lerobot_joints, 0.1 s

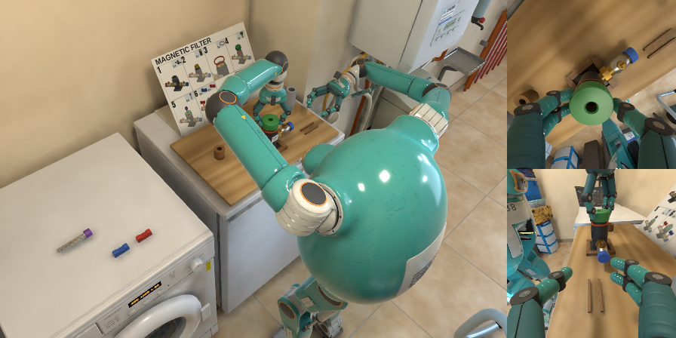R joints 24 70 -20 88 142 -77 0, 405 -282 118, 1 94 -34, 100 -1 0, 54, tips 0 -36 146, 12 35 147, -12 35 147. L joints 108 23 -84 79 -76 82 -55, 440 -73 150, 0 0 -100, -67 -75 0, 51, tips 0 36 145, 12 -32 147, -12 -33 147. Torso joints 485. Base. Camera -291 711 1116, 47 -46 -75, -66 -75 4
{"right_j1.pos": 23.9, "right_j2.pos": 70.5, "right_j3.pos": -20.3, "right_j4.pos": 88.0, "right_j5.pos": 142.1, "right_j6.pos": -76.7, "right_j7.pos": 0.0, "right_grip.pos": 43, "right_thumb_x.pos": 0.0, "right_thumb_y.pos": -36.3, "right_thumb_z.pos": 145.7, "right_index_x.pos": 11.5, "right_index_y.pos": 35.5, "right_index_z.pos": 146.7, "right_middle_x.pos": -11.5, "right_middle_y.pos": 35.0, "right_middle_z.pos": 146.7, "left_j1.pos": 108.0, "left_j2.pos": 23.1, "left_j3.pos": -83.9, "left_j4.pos": 78.8, "left_j5.pos": -76.5, "left_j6.pos": 82.4, "left_j7.pos": -55.3, "left_grip.pos": 40, "left_thumb_x.pos": 0.0, "left_thumb_y.pos": 35.6, "left_thumb_z.pos": 145.2, "left_index_x.pos": 11.5, "left_index_y.pos": -32.3, "left_index_z.pos": 146.6, "left_middle_x.pos": -11.5, "left_middle_y.pos": -32.8, "left_middle_z.pos": 146.6, "t1.pos": 485.1, "forward.pos": 0.0, "left.pos": 0.0, "turn_left.pos": 0.0}

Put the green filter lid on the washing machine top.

{"right_j1.pos": 23.9, "right_j2.pos": 70.4, "right_j3.pos": -20.3, "right_j4.pos": 87.9, "right_j5.pos": 142.1, "right_j6.pos": -76.7, "right_j7.pos": 0.0, "right_grip.pos": 44, "right_thumb_x.pos": 0.0, "right_thumb_y.pos": -36.6, "right_thumb_z.pos": 145.7, "right_index_x.pos": 11.5, "right_index_y.pos": 35.7, "right_index_z.pos": 146.7, "right_middle_x.pos": -11.5, "right_middle_y.pos": 35.8, "right_middle_z.pos": 146.6, "left_j1.pos": 109.3, "left_j2.pos": 23.2, "left_j3.pos": -85.6, "left_j4.pos": 78.9, "left_j5.pos": -74.9, "left_j6.pos": 81.1, "left_j7.pos": -27.1, "left_grip.pos": 29, "left_thumb_x.pos": 0.0, "left_thumb_y.pos": 17.4, "left_thumb_z.pos": 141.2, "left_index_x.pos": 11.5, "left_index_y.pos": -19.6, "left_index_z.pos": 144.3, "left_middle_x.pos": -11.5, "left_middle_y.pos": -19.8, "left_middle_z.pos": 143.8, "t1.pos": 485.2, "forward.pos": -0.2, "left.pos": -0.1, "turn_left.pos": 0.0}
